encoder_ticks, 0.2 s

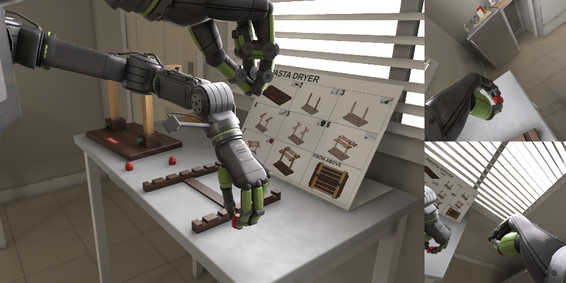R joints 96 71 -75 123 66 -55 42, 503 -222 332, 39 15 -91, 85 31 42, 0, tips 15 46 123, 23 51 126, 5 49 124, -10 43 56, -22 42 51. L joints 72 15 -83 79 71 -52 3, 526 -69 62, -1 0 -100, -49 87 0, 14, tips 15 -32 124, 24 -62 125, 6 -60 125, -10 -40 60, -21 -40 54. Torso joints 466. Base. Camera 415 -618 401, 11 94 -33, 99 -11 0
3143,2853,1191,3451,2799,1417,2521,0,15,46,123,23,51,126,5,49,124,-10,43,56,-22,42,51,2871,2224,1099,2951,2861,1461,2087,14,15,-32,124,24,-62,125,6,-60,125,-10,-40,60,-21,-40,54,466,0,0,2048

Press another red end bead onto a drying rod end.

3144,2852,1191,3450,2799,1415,2521,0,17,61,116,21,41,121,5,41,120,-10,43,56,-21,42,51,2923,2264,1125,2985,2935,1406,2134,0,16,-47,119,23,-55,123,6,-53,122,-10,-40,58,-21,-40,53,466,0,0,2048
